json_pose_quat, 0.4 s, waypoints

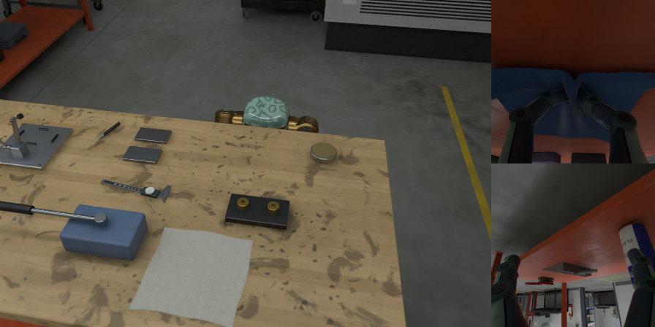R 169 -385 351, 45 -40 -80, 67 75 0, 83, tips 0 -50 96, 0 49 96. L 458 138 211, 36 0 -93, 1 100 1, 2, tips 0 6 95, 0 -7 95. Camera 1512 157 1829, -73 -13 -67, -17 99 0
{"right": {"position": [0.169, -0.385, 0.351], "rotation": [0.297, 0.338, 0.886, -0.113], "gripper": 0.083, "thumb": [0.000, -0.050, 0.096], "index": [0.000, 0.049, 0.096]}, "left": {"position": [0.458, 0.138, 0.211], "rotation": [0.184, 0.003, 0.983, 0.002], "gripper": 0.002, "thumb": [0.000, 0.006, 0.095], "index": [0.000, -0.007, 0.095]}}

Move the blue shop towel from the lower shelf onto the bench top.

{"left": {"position": [0.451, 0.138, 0.241], "rotation": [0.182, -0.002, 0.983, -0.001], "gripper": 0.000, "thumb": [0.000, -0.006, 0.089], "index": [0.000, 0.008, 0.087]}}
